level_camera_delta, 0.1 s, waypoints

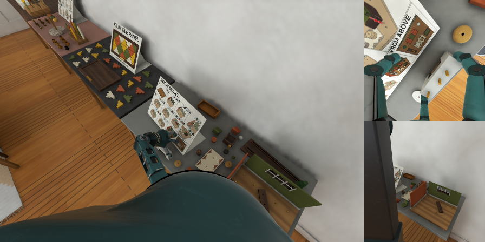R -86 842 400, 21 96 21, -68 29 -67, 129, tips 0 -67 155, 66 38 152, -65 38 152. Base. Camera 921, 0 83 55, 100 0 0

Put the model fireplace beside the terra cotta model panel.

R500500500501500501433t500517501i464479501m536479501 B499500500
